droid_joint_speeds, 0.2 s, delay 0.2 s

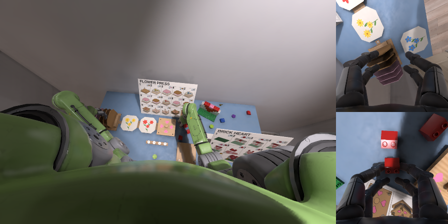R joints -18 -11 20 80 146 107 43, 399 -92 807, 0 0 -100, -51 86 0, 27, tips 18 -21 146, 18 22 147, -18 14 144, -18 -13 144. L joints 53 -28 64 75 58 -146 -21, 291 474 991, -1 0 -100, -89 45 0, 58, tips 19 37 146, 18 -37 147, -18 -37 147, -18 37 146. Torso joints 842. Base. Camera 92 8 1666, 41 4 -91, 11 -99 0

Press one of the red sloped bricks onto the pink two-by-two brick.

[0.34, 0.03, 0.41, -0.02, -0.36, 0.67, -1.14, 0.91, 0.000, 0.000, 0.000, 0.000, 0.000, 0.000, 0.000, 0.005, 0.003, 0.000, 0.000, 0.000, -0.01, 0.01, 0.00, -0.01, -0.01, 0.00, 0.01, 0.54, 0.000, 0.000, 0.000, 0.000, 0.000, 0.000, 0.000, 0.000, 0.000, 0.000, 0.000, 0.000, 0.000, 0.000, 0.000, 0.00]
